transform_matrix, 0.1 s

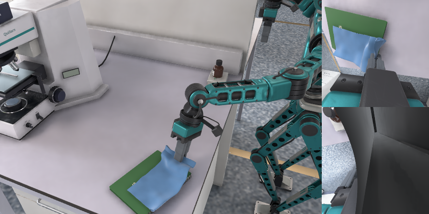R 278 55 209, 0 0 -100, 0 -100 0, 94. L 429 733 49, 11 30 -95, -31 -90 -32, 6. Camera 241 1327 716, 31 -73 -60, -92 -39 -1
right matrix: 1.000 0.000 0.000 0.278 0.000 -1.000 0.000 0.055 0.000 0.000 -1.000 0.209; gripper: 0.094
left matrix: 0.946 -0.307 0.105 0.429 -0.325 -0.898 0.297 0.733 0.003 -0.315 -0.949 0.049; gripper: 0.006

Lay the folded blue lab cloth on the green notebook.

right matrix: 1.000 0.000 0.000 0.279 0.000 -1.000 0.000 0.055 0.000 0.000 -1.000 0.209
left matrix: 0.946 -0.316 0.072 0.424 -0.324 -0.924 0.201 0.727 0.003 -0.214 -0.977 0.042; gripper: 0.021
